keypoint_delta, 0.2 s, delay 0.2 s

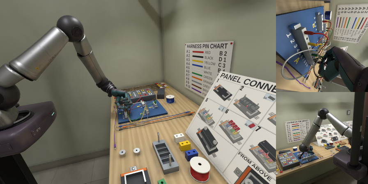R -113 340 650, 14 62 -78, 98 0 18, 0, tips 17 38 107, 19 53 108, 6 43 74, -10 40 66, -22 39 60. Base. Camera 405, -4 35 94, 99 12 0

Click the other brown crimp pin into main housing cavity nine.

R500500500t500505499i501495498m500500500r500499500l500500499 B500500500
